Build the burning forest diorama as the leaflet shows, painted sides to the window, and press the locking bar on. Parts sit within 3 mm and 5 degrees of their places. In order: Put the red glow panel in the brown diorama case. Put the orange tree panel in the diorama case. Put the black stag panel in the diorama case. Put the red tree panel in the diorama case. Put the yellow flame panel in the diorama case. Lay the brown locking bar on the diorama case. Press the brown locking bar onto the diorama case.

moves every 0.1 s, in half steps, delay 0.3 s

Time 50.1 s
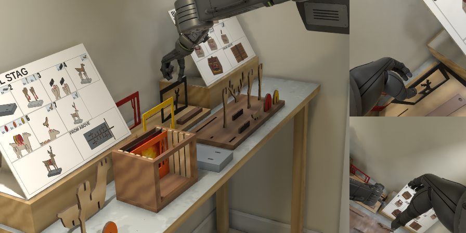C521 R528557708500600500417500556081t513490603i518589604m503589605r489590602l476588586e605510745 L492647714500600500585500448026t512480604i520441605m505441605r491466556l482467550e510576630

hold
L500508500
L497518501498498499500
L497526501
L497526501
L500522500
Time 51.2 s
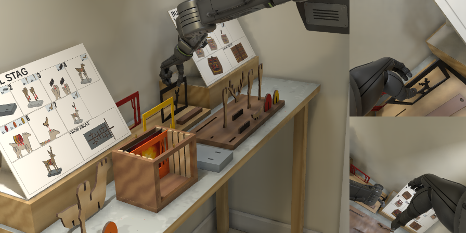C521 R528557708500600500417500556081t513490603i518589604m503589605r489590602l476588586e605510745 L491652714500600499586499448026t512480604i520441605m505441605r491466556l482467550e512579632

Lt500495500i500504500m500504500
hold
Li500504500m500504500
Lt500497500i500504500m500504500
Lt500497500i500504500m500504500
Lt500497500i500505500m500504500
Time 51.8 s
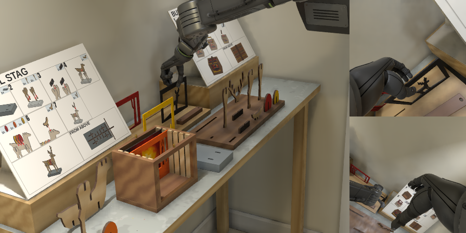C521 R528557708500600500417500556081t513490603i518589604m503589605r489590602l476588586e605510745 L491653714500600500586500448018t513476604i520444605m505445605r491466556l482467550e512579632

Lt500497500i500505500m500504500
Lt500496500i500505500m500504500
Li500505500m500504500
Lt500496500i500505500m500504500
Lt500496500i500505500m500504500
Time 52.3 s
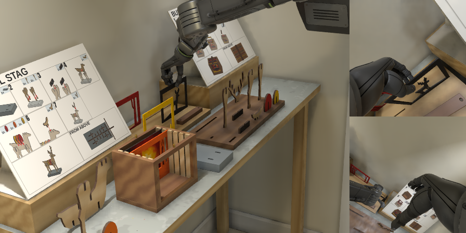C521 R528557708500600500417500556081t513490603i518589604m503589605r489590602l476588586e605510745 L491653714500600500586500448008t513472604i520451605m505450605r491466556l482467550e512579632

Lt500496500m500504500
Lt501494498i499504498m500502499r500500499
Lt502481491i497510495m500507495r500500498l500500498
Lt504470483i496515492m499513492
Lt504469481i495516491m499514491r500500498l501500498
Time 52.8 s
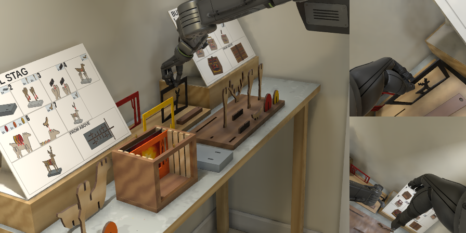C521 R528557708500600500417500556081t513490603i518589604m503589605r489590602l476588586e605510745 L491653714500600500586500448000t513469605i521456606m505456606r491466556l482467550e512579632

Lt505469482i496517491r500500498l501499498
Lt505470483i497518491r500500498
Lr500500498l500500498
L501494498r500500498l500500498
L501490498
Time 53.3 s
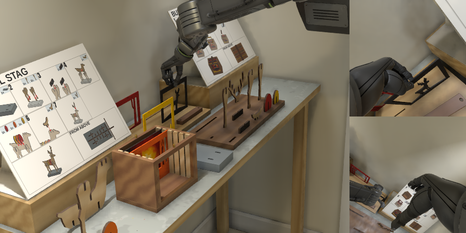C521 R528557708500600500417500556081t513490603i518589604m503589605r489590602l476588586e605510745 L491653714500600500586500448000t512466604i520456605m504456604r491466552l483466547e512579632

L502484501r500500498l500500498
L502480501
L504476500m500514492r500499498l500499498
L504472500
L503464499
L503456499r500499499l500499499e489474496
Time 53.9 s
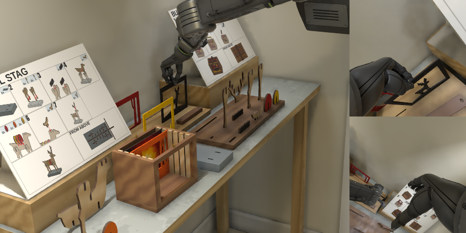C521 R528557708500600500417500556081t513490603i518589604m503589605r489590602l476588586e605510745 L491651715500600500586500448000t512466604i519457605m504456604r491466550l482466544e511578632

L501444498
L501434498
L501420498
L501412496
L501408496e484450490
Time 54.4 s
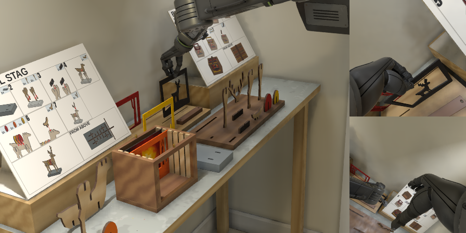C521 R528557708500600500417500556081t513490603i518589604m503589605r489590602l476588586e605510745 L491644715500600500586500448000t512466604i519457605m505456604r492465548l482465543e509574630

L501408498
L501412498
L503420499
L503434499
L502448501
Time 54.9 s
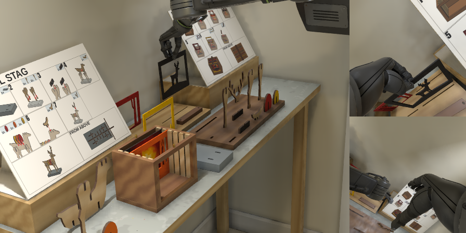C521 R528557708500600500417500556081t513490603i518589604m503589605r489590602l476588586e605510745 L491627714500600500586500449000t512466604i519457605m505456604r492464548l482465542e506565628

L500466500
hold
hold
L503498499
hold
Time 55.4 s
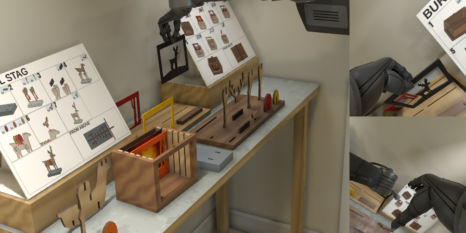C521 R528557708500600500417500556081t513490603i518589604m503589605r489590602l476588586e605510745 L491614715500600500586500448000t512466604i519457605m505456604r492464548l482465542e505559627

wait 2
L501498485
L500498472502500501500e492492476
L499496457
L499496451501502503500
L500496442501502503500
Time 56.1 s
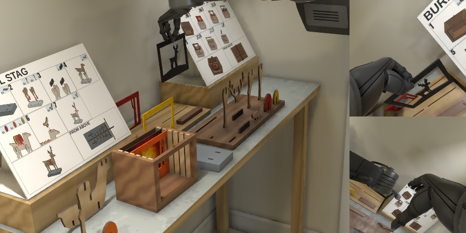C521 R528557708500600500417500556081t513490603i518589604m503589605r489590602l476588586e605510745 L491613714500600500586500448000t512466604i519457605m505456604r492464548l482465542e505559627

L499496438
L500494432501500503500
L499494427
L499494423501502503500
L498494418501502503500
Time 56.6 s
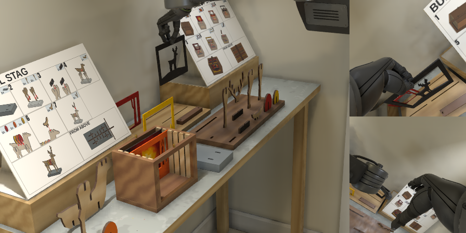C521 R528557708500600500417500556081t513490603i518589604m503589605r489590602l476588586e605510745 L490613705499600501585502448000t512466604i519457605m505456604r492464548l482465542e502557617

L496496413501502503500e498492412
L493496408501502503500
L493496404501502503500
L494496400501502503500
L493496397503502503500
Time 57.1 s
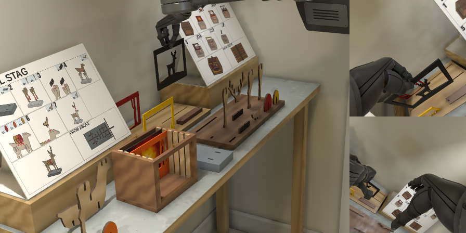C521 R528557708500600500417500556081t513490603i518589604m503589605r489590602l476588586e605510745 L490612689497600502585504447000t512466604i519457605m505456604r492464548l482465542e500557601

L494496395503502503500
L494496394502502505500
L494498394
L494500394
L494500394499500502500
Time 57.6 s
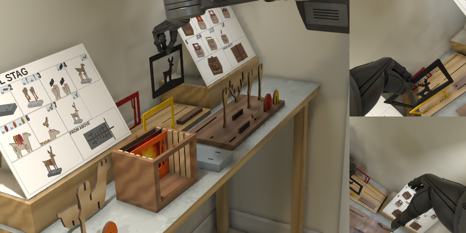C521 R527557708500600500417500556081t513490603i518589604m503589605r489590602l476588586e604510745 L488611669494600505584507446000t512466604i519457605m505456604r492464548l482465542e504556579

L494500394
L497498392
L497498392500500500500
L496498394
L496498396
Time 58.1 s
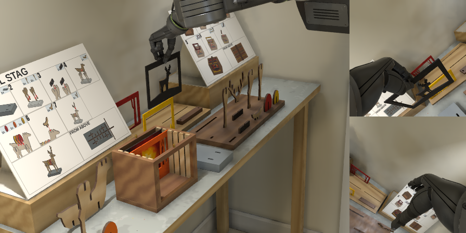C521 R527557707500600500417500556081t513490603i518589604m503589605r489590602l476588586e604510745 L486611647492600506583510445000t512466604i519457605m505456604r492464548l482465542e514555557

L495500398e585494431
L494502400
L495502404
Re497502501 L495502409e575496457
L494502411
